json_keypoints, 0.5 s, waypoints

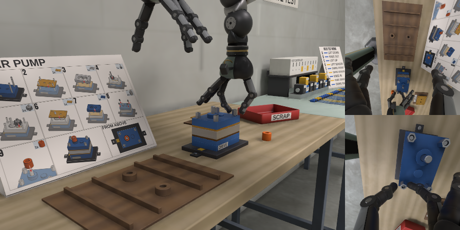R 414 -43 115, 0 0 -100, 98 21 0, 21, tips 0 -20 145, 23 103 129, 0 18 147, -23 102 129. L 426 254 292, 0 0 -100, 100 0 0, 126, tips 0 76 145, 23 -103 129, 0 -74 147, -23 -103 129. Base. Camera -32 737 287, 65 -73 -21, -75 -66 -1
{"right": {"points": [414.5, -42.9, 235.0, 394.1, -47.5, 115.1, 434.1, -39.0, 114.9], "thumb": [0.0, -20.3, 145.2], "index": [23.0, 103.0, 128.8], "middle": [0.0, 18.4, 146.5], "ring": [-23.0, 102.4, 129.1]}, "left": {"points": [425.8, 254.4, 412.1, 499.0, 253.9, 292.2, 352.9, 254.5, 291.9], "thumb": [0.0, 75.5, 145.0], "index": [23.0, -102.6, 128.8], "middle": [0.0, -74.1, 146.5], "ring": [-23.0, -102.7, 129.1]}, "base": [0.0, 0.0, 0.000]}

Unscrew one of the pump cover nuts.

{"right": {"points": [414.5, -42.9, 235.0, 404.3, -45.4, 115.1, 423.8, -41.2, 115.0], "thumb": [0.0, -8.0, 143.3], "index": [23.0, 103.4, 128.3], "middle": [0.0, 4.6, 141.6], "ring": [-23.0, 103.4, 128.1]}, "left": {"points": [425.9, 254.3, 412.0, 499.1, 253.8, 292.1, 353.0, 254.4, 291.9], "thumb": [0.0, 75.7, 144.9], "index": [23.0, -102.7, 128.7], "ring": [-23.0, -102.2, 129.2]}, "base": [0.0, -0.1, 0.000]}
